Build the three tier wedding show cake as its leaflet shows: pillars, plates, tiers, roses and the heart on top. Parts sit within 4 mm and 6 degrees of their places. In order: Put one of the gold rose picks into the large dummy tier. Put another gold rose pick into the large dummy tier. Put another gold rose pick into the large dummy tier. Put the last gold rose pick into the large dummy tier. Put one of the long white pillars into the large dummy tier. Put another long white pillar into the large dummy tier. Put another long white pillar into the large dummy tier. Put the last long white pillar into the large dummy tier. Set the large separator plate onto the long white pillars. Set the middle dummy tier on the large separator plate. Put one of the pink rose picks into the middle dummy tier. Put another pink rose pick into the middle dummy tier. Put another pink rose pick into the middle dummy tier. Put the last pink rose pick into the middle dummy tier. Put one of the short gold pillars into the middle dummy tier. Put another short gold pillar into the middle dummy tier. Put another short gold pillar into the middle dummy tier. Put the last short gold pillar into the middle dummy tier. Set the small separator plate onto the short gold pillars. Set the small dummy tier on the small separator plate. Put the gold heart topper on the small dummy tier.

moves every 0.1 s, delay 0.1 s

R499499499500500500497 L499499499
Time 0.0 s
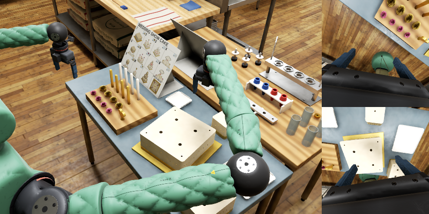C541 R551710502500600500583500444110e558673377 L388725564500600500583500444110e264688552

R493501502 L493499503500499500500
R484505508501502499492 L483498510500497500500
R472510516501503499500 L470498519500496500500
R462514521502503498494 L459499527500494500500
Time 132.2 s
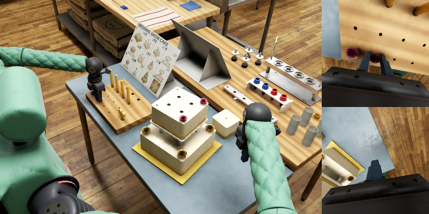C541 R578726433500600500536500407000e558679308 L419778579500600500558500419029e293708574

L504457495
L511451489
L520456479
Re502500505 L529462471e536487520
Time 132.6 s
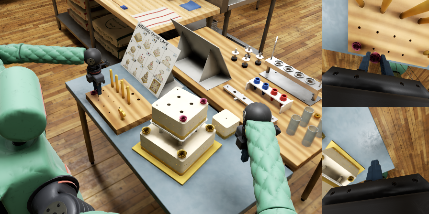C541 R578726433500600500536500407000e558679308 L422760576500600500558500419029e297706576

L532469467
L536468464
L535470463
L534471464
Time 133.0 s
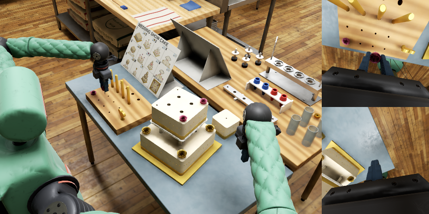C541 R578726433500600500536500407000e558679308 L433749565500600500558500419029e309701582

L534471465e550479517
L534471465e552477515
L534471465e555476512
L534471465
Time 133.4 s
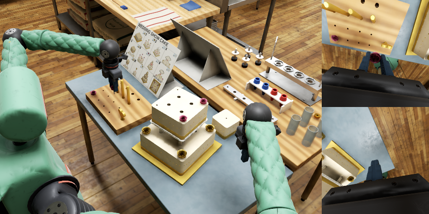C541 R578726433500600500536500407000e558679308 L448738551500600500559500419029e328693589

L534471465
L534471465
L533471466e556476501
L533472466e555474498
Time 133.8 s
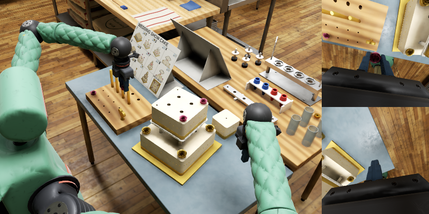C541 R578726433500600500536500407000e558679308 L462726537499600500558500419029e350684592

L535470464
L534471465
L533472466
L533472466e553476488
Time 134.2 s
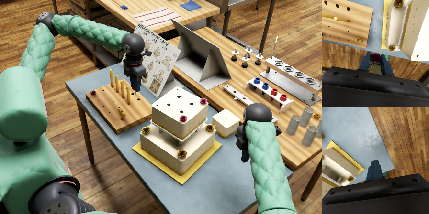C541 R578726433500600500536500407000e558679308 L477715523499600500558500419029e371673590

L533471466
L533474466
L532481466
L526493473
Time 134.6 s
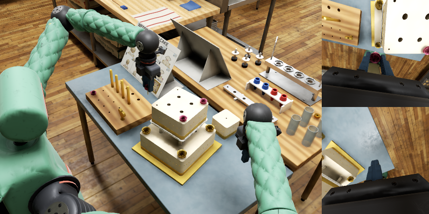C541 R579726433500600500536500407000e558679308 L493703507499600500558500419029e397661583

L515507484e525500493
L505514494500500499500
L499509500
hold
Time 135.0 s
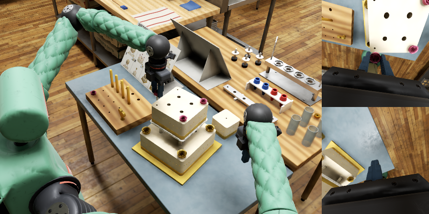C541 R579726433500600500536500407000e558678308 L499705501500600500558500419029e402661581

hold
hold
hold
hold
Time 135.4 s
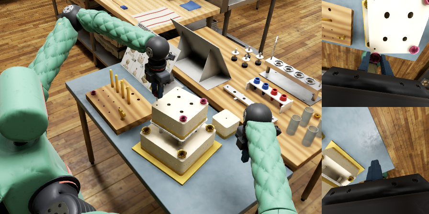C541 R578726433500600500536500407000e558678308 L499706501500600500558500419029e403661581

L497500501
L497500502
hold
hold
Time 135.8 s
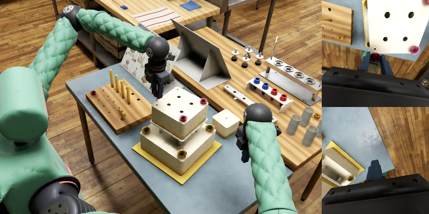C541 R578726433500600500536500407000e558678308 L499706501500600500558500419029e402661582

hold
L498506500
L498512500
L498515500
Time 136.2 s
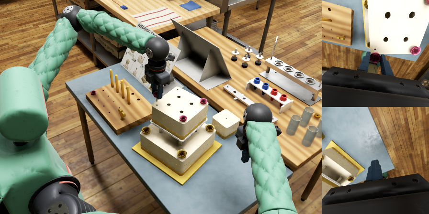C541 R579726433500600500536500407000e558678308 L498708501500600500558500419029e402662582

L498512500
L498513500
L498515500
L499515500
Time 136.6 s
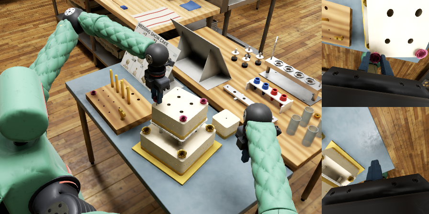C541 R579726433500600500536500407000e558678308 L498714501500600500558500419029e403665583

L499512500
L498507500
hold
hold
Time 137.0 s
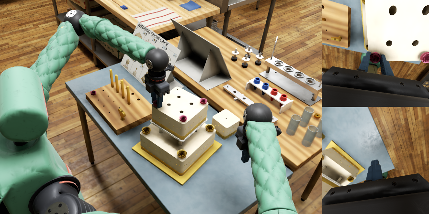C541 R579726433500600500536500407000e558678308 L498719501500600500558500419029e403668583

hold
L499499500500500500513
hold
hold
hold
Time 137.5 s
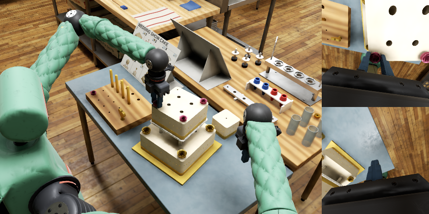C541 R578726433500600500536500407000e558678308 L498719501500600500558500419039e403668583

L498492500e502496498
L498480501
L492474507
L480478518
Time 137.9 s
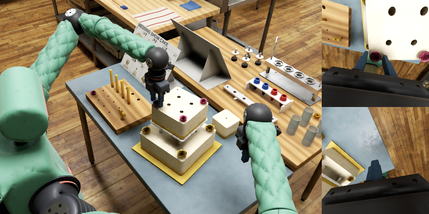C541 R579726433500600500536500407000e558678308 L498716501500600500558500419042e402665583

L469491530
L463507536e454516515
L462519538
L463521537
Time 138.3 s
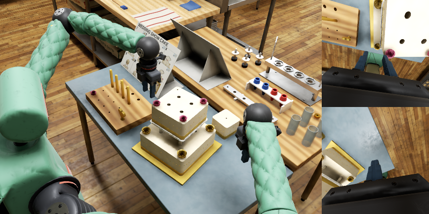C541 R578726433500600500536500407000e558678308 L488712511500600500558500419042e387668587

L462522538
L462522537e449525508
L462522537e448523505
L462521538e448523502
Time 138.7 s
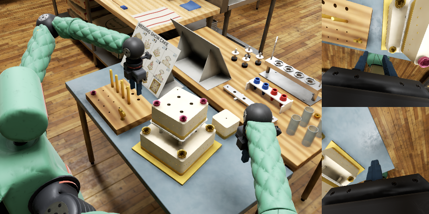C541 R579726433500600500536500407000e558679308 L471723529500600500558500419042e359680592

L462522538e448526500
L462522538e449525497
L463522537e452522494
L462521537
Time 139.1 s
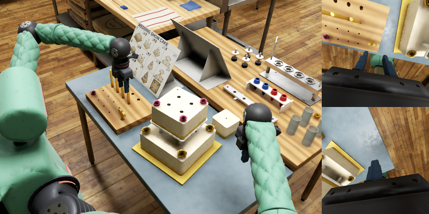C541 R578726433500600500536500407000e558679308 L458731542500600500558500419042e342687591

L461522537
L463521537
L464521537
L463521537
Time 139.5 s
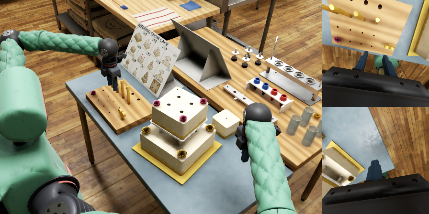C541 R578726433500600500536500407000e558679308 L442741558500600500558500419042e320697586

L462522537
L462522537
L463521537
L463521537
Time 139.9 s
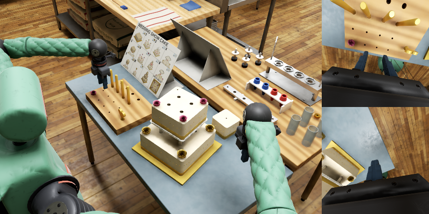C541 R578726433500600500536500407000e558679308 L427750573500600500558500419042e301704578

L465524534
L469529530
L477530522
L488527512
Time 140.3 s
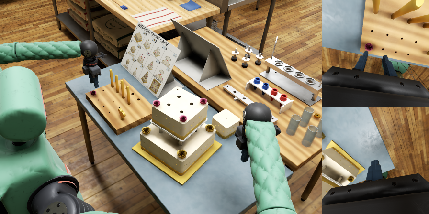C541 R578726433500600500536500407000e558679308 L412763589500600500558500419042e286708569

L496519503
L499508500
hold
hold
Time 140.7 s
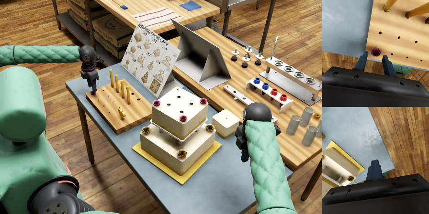C541 R578726433500600500536500407000e558679308 L410770591500600500558500419042e285708568

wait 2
L501498498
L501497497
hold
L500498498
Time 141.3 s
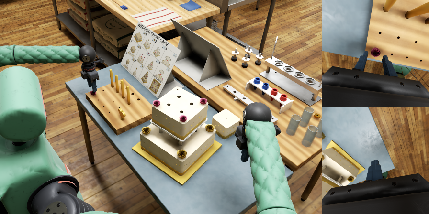C541 R578726433500600500536500407000e558679308 L410770591500600500558500419042e285708569

hold
hold
L500509499
L500519499
L500521499
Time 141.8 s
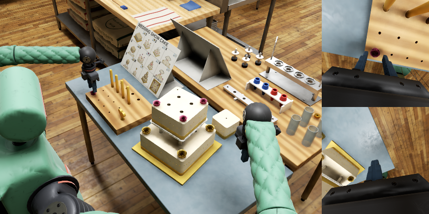C541 R578726433500600500536500407000e558679308 L410772591500600500558500419042e286708569

L500516499
L500508499
hold
hold
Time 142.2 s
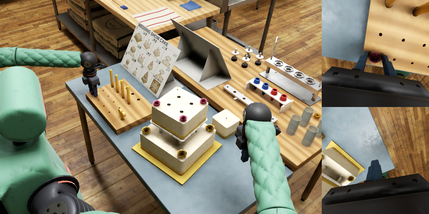C541 R578726433500600500536500407000e558679308 L410778591500600500558500419042e286709569

L499498499500500500479
hold
hold
hold
L500492498
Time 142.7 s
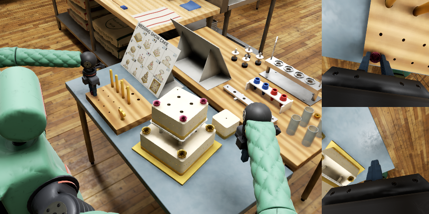C541 R578726433500600500536500407000e558679308 L410778591500600500558500419029e286709569

L500480498
L502466498
L506455496
L516451490
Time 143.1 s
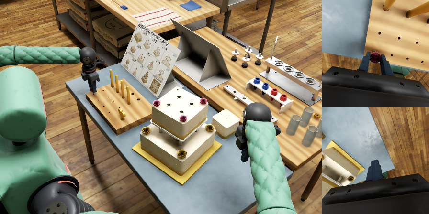C541 R578726433500600500536500407000e558679308 L411767591500600500558500419029e286708569

L528457482
L538466476
Re502501504 L544470474e546487527
L544473473e549484526
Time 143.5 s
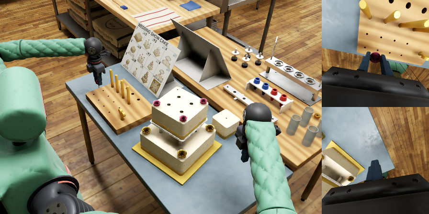C541 R578726433500600500536500407000e558679308 L423753584500600500558500419029e295706575

L546471473e552481525
L548471471e555478524
L544473473e554480520
L544472473
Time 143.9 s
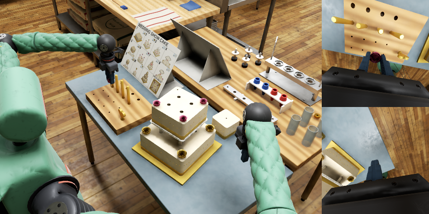C541 R578726433500600500536500407000e558679308 L441743574500600500559500419029e313699584

L544473472
L544474473
L543474474
L543474474e556478507
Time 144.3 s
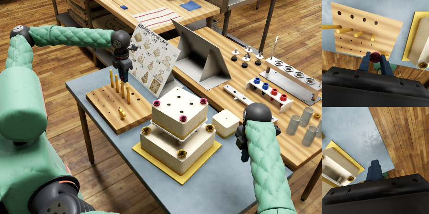C541 R578726433500600500536500407000e558679308 L459732563500600500558500419029e334692590

L543474474
L544472473
L544473474
L544473474e558480497
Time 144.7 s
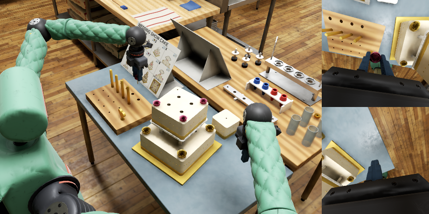C541 R578726433500600500536500407000e558679308 L478722552500600500558500419029e356683592

L543474474e556479494
L543474474e555480492
L543474473e557482489
L542473474e555483487
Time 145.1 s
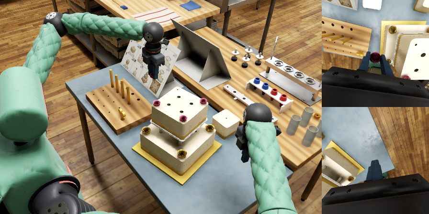C541 R578726433500600500536500407000e558679308 L496712542499600500558500419029e378674590

L543473474e554483485
L543476475e553485483
L541484476e549489483
L533496480
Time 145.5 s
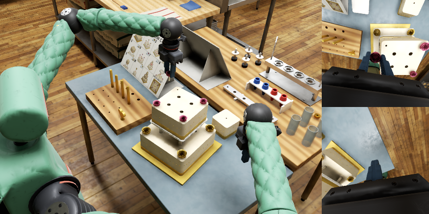C541 R579726433500600500536500407000e558679308 L514702532499600500558500419029e398666584

L518510489
L505515496
L499509500
hold
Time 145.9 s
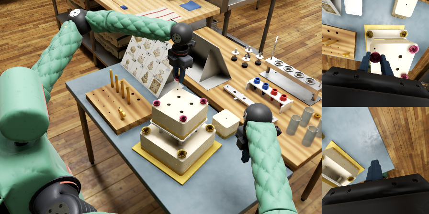C541 R578726433500600500536500407000e558679308 L522706527500600500558500419029e408666581

hold
L499498500
hold
hold
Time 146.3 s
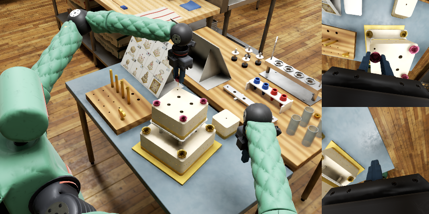C541 R579726433500600500536500407000e558679308 L522706527500600500558500419029e408666581

L497499502
L497499502
hold
hold
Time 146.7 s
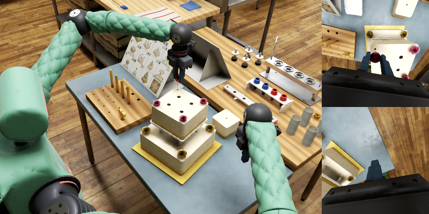C541 R578726433500600500536500407000e558679308 L521706528500600500558500419029e408666581

L498500500
L498506500
L498512501
L498514501
L499513500
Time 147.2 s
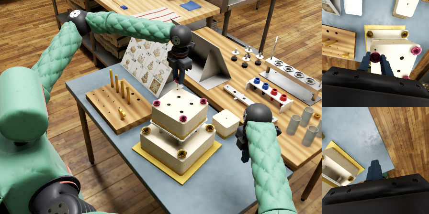C541 R579726433500600500536500407000e558679308 L521709528500600500558500419029e408667582

L499513500
L499515500
L498514500e505507500
L498513500
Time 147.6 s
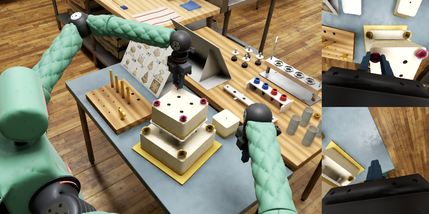C541 R579726433500600500536500407000e558679308 L521716528500600500558500419029e408671583

L498507500
hold
hold
hold
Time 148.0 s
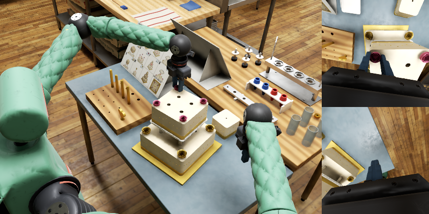C541 R578726433500600500536500407000e558679308 L521718528500600500558500419029e407671583

L499500500500500500513
hold
hold
hold
L498491500
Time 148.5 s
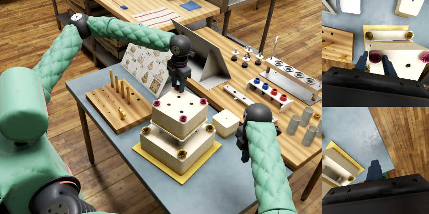C541 R579726433500600500536500407000e558679308 L521719528500600500559500419042e408672583

L498478500
L490473506
L475478517
L462491527e464504512
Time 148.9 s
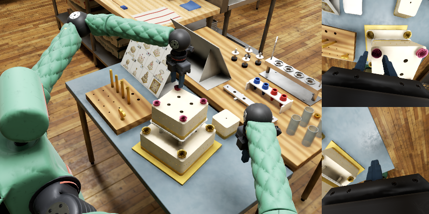C541 R579726433500600500536500407000e558679308 L517711531500600500558500419042e403669584

L456507532e458511514
L454518534500500500497e455516514
L455521533
L455521532
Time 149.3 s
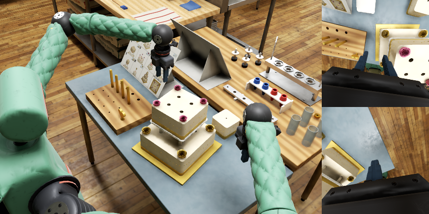C541 R578726433500600500536500407000e558679308 L501715542500600500558500419042e387673588

L455521532
L454520533e452520506
L453520533e449519504
L454520532e453519501
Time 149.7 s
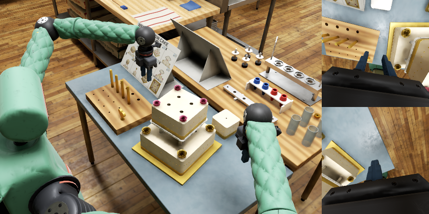C541 R578726433500600500536500407000e558679308 L481725557501600500558500419039e360683592

L454521533e453520499
L459526530500500500497e458519497
L464533526
L474536518
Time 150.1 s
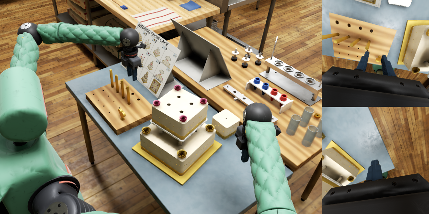C541 R578726433500600500536500407000e558679308 L466735568501600500558499419036e344689592

L486532509
L495521502
L499509500
hold
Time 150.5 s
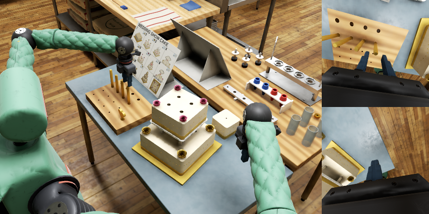C541 R578726433500600500536500407000e558679308 L460747572500600500558499419036e335695591

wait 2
L499499499
hold
L500499497
hold
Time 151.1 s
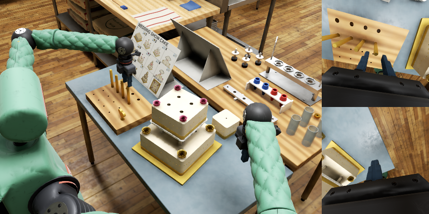C541 R578726433500600500536500407000e558679308 L460747572500600500558500419036e335695591

hold
L500499499
hold
hold
L499506499
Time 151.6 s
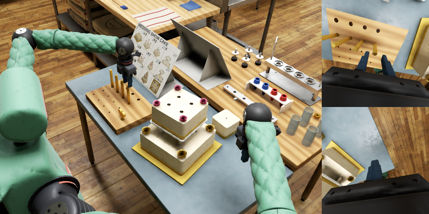C541 R578726433500600500536500407000e558679308 L461747572500600500558500419036e335695591

L499515499
L499524500
L499526500
L499523499e506505502
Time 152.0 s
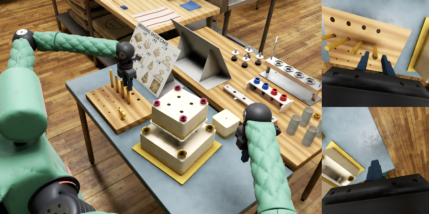C541 R578726433500600500536500407000e558679308 L461754572500600500558500419036e335697591

L499516499e509501501
L500508499501500500500
hold
hold
